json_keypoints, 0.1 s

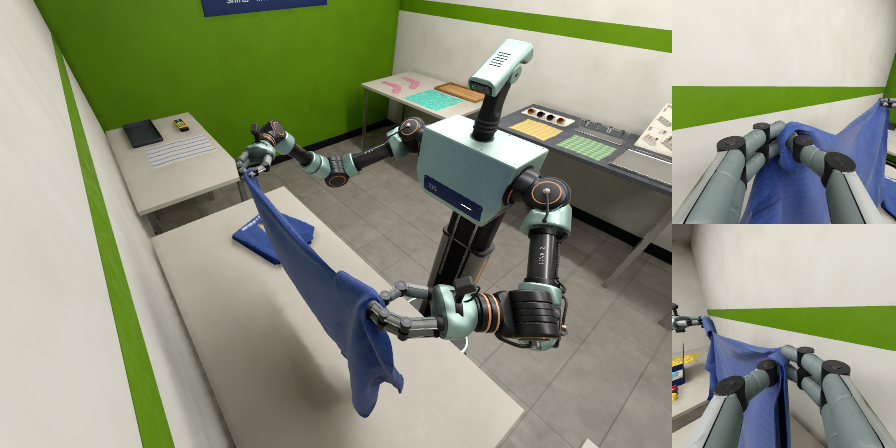R 696 -255 1459, 66 75 0, 75 -66 -1, 0, tips 0 -5 146, 12 5 147, -12 4 147. L 695 251 1469, 77 -64 0, -64 -77 0, 0, tips 0 7 146, 12 -6 148, -12 -6 147. Base. Camera 912 438 1895, -44 -61 -67, -81 59 0
{"right": {"points": [616.7, -344.4, 1459.3, 689.0, -248.1, 1459.5, 703.9, -261.4, 1459.3], "thumb": [0.0, -4.7, 145.7], "index": [11.5, 4.7, 147.5], "middle": [-11.5, 3.8, 146.7]}, "left": {"points": [602.7, 328.2, 1468.9, 688.5, 243.7, 1469.0, 701.3, 259.1, 1469.0], "thumb": [0.0, 6.8, 146.3], "index": [11.5, -5.6, 147.7], "middle": [-11.5, -6.0, 147.4]}, "base": [0.0, 0.0, 0.000]}

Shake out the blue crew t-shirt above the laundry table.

{"right": {"points": [589.4, -345.1, 1488.7, 661.8, -248.9, 1488.7, 677.1, -262.6, 1488.6], "thumb": [0.0, 25.7, 125.1], "index": [11.5, -21.2, 132.3], "middle": [-11.5, -20.3, 133.0]}, "left": {"points": [575.5, 327.8, 1499.3, 661.5, 243.6, 1499.2, 674.3, 259.0, 1499.3], "thumb": [0.0, -25.9, 125.2], "index": [11.5, 19.8, 133.2], "middle": [-11.5, 19.5, 132.9]}, "base": [-0.1, 0.0, 0.000]}
